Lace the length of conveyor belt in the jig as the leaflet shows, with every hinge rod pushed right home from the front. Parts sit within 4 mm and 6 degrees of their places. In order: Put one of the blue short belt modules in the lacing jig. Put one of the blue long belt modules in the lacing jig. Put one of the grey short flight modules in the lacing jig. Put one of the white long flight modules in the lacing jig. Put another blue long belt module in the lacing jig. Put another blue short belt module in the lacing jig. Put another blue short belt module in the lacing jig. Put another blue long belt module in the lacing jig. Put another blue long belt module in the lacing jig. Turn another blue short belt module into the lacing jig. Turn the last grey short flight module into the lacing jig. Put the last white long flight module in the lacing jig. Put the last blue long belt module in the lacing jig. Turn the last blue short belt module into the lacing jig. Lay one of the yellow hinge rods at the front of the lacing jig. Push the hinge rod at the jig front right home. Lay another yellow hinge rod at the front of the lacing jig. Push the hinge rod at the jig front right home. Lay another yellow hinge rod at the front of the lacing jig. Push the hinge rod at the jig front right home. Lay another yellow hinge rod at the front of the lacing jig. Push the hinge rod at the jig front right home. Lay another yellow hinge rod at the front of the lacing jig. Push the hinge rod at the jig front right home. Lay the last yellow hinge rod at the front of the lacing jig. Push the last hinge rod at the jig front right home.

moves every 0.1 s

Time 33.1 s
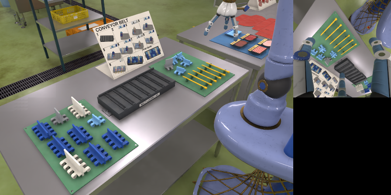C539 R596609523501600502452503412142t500418647i571541647m429541647e614542441

hold
B500502499
B501507497
B503514494
B505521492
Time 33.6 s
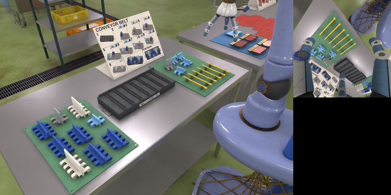C539 R594609520501600502451502413142t500418647i571541647m429541647e612542438

B506528489
B507534486
B508540484
B510545482
B511550479
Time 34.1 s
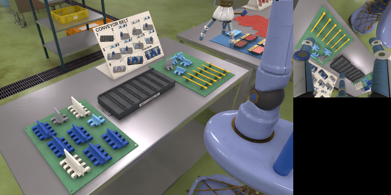C539 R586609505501600502446502416142t500418647i571541647m429541647e601542424

B512554478
B513558477
B513560476
B514562475
B514562475
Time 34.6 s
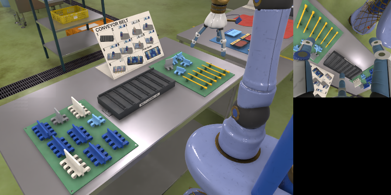C539 R573609484501600502438502421142t500418647i571541647m429541647e580542402

B514563474
B514561475
B513561475
B512557477
B512554478
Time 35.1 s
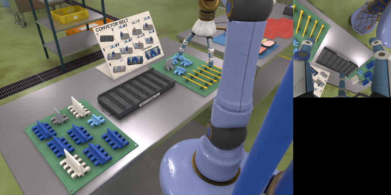C539 R558609464501600502431503427142t500418647i571541647m429541647e557542381

B511551479
B510546482
B509540484
B507534486
B506528488
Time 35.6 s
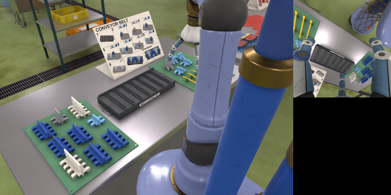C539 R546609451502600502427503432142t500418647i571541647m429541647e539542368

B505521492
B503515494
B501508497
hold
hold
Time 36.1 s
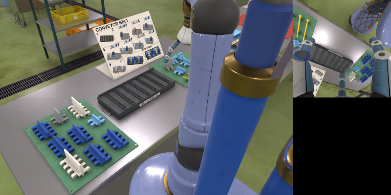C539 R543609448502600502426503433142t500418647i571541647m429541647e533542364

hold
hold
R492503499t500503500i497499500m503499500
R482506498t500504501i495497502m505497502
R473509496t500512504i485491505m515491505
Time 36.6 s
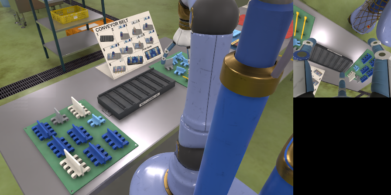C539 R538611447502600502426503433139t500422647i567539648m433539648e533542364

R467511495t500503499i498498499m502498499
R462512495t500506499i496498498m504498498
R458513494t500505498i497499497m503499497
R456515494t500508499i493496498m507496498
R455516494t500508499i492495499m508495499
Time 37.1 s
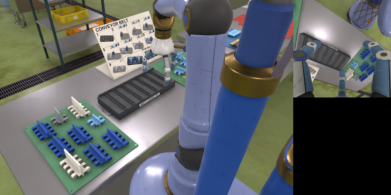C539 R516619444502600502426503433114t500434647i556532647m444532647e530542364

R454516494t500508500i490494500m510494500
R454515493t500507500i489494500m511494500
R455515493500499501500t500506500i489494500m511494500
R455515493t500506500i490494500m510494500
R455515494t500507500i490494500m510494500
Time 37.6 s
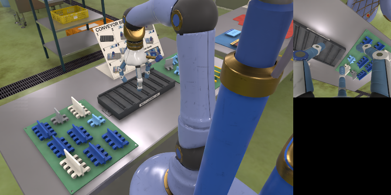C539 R491627440502600502426503432084t500445647i541524647m459524647e524543369

R456516494t500508500i490494500m510494500
R457515494t500509500i490494500m510494500
R457515493t500510500i490494500m510494500
R456515493t500512500i489494500m511494500
R456515494t500512500i496498500m505498500
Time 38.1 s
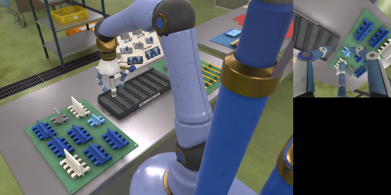C539 R469635437502600502426503432053t500458647i527516647m473516647e515548377

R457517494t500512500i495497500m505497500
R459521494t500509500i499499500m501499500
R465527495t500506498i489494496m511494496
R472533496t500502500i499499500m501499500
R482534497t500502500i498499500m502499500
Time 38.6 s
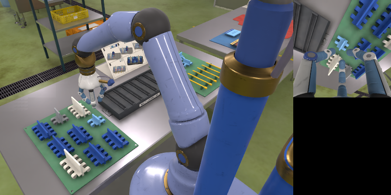C539 R447650433502600501426503432033t500472646i520511645m481511646e502556386

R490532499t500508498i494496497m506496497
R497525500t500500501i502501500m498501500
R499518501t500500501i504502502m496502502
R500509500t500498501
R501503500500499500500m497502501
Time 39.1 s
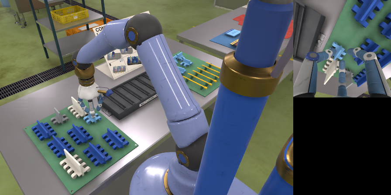C539 R446661433502600502427502432035t500474647i522512647m478512647e497560389

Ri501501500
hold
Rt500502500i498499500m502499500
R499501501t500503499i495497498m504497498
R498503502t500502500i498499500m502499500
R497505502501501500500t500503499i496498498m504498498
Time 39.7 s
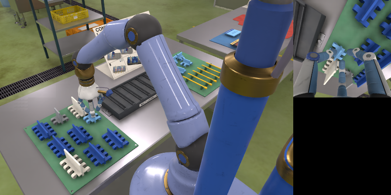C539 R445661434502600502427502432030t500477646i519511646m480511646e497561390

R497505501t500506498i492495497m508496497
R497505501t500499500i500500501m500500501
R498504502t500501500i498499500m502499500
R498504502t500497502i503502502m497502502
R498505501500501500500t500502500i498499499m502499499
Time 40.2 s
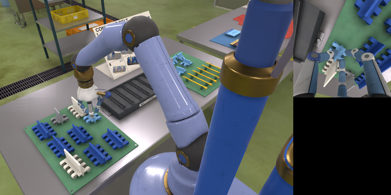C539 R444664435502600502426503432024t500479646i516509646m483510645e495563391

R498505501t500499501i503502501m498501501
R499505501m498501501
R499505500
R499505500500500501500
R500506500
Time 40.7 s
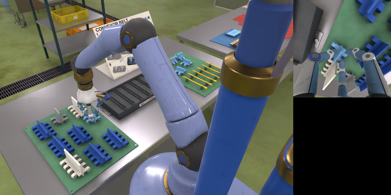C539 R443667435501600502426503433028t500478647i519511646m482511646e494564392

R500506500
R500505500
R500505500
R500505500
R500503500
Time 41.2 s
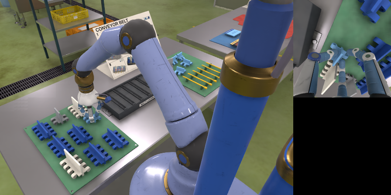C539 R443670435501600502426502433028t500478647i519511646m481511646e493565393

R500501500
hold
hold
Rt500505500i496498500m504498500
hold
Rt500505500i496497500m504497500
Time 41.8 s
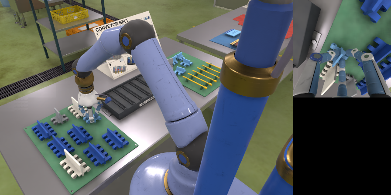C539 R443671435501600502426502433020t500482647i516509647m484509647e493565393

Rt500505500i496497500m504497500
Rt500505500i496497500m504497500
Rt500505500i495498500m504498500
Rt500505500i495498500m505498500
Rt500500499i500500499m505498500
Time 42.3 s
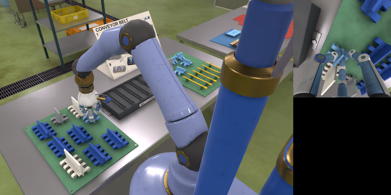C539 R443670435501600502426502433009t500488647i511507647m490507647e493565393

Rt500505498i495496497m505497498
Rt500513493i484490490m513491490
Rt500521488i476485483m521486483
Rt500523486i475484481m521485482
Rt500517490i486488489m513488489
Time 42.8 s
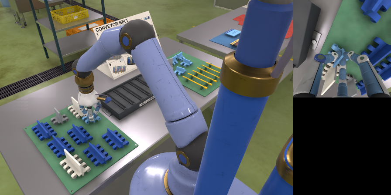C539 R443671435501600502426502433002t500489646i505506644m494505645e493565393

R500495500t500516491i488488491m512489490
R500487500i489488491m512488490
R500478500
R500471500
R502468504
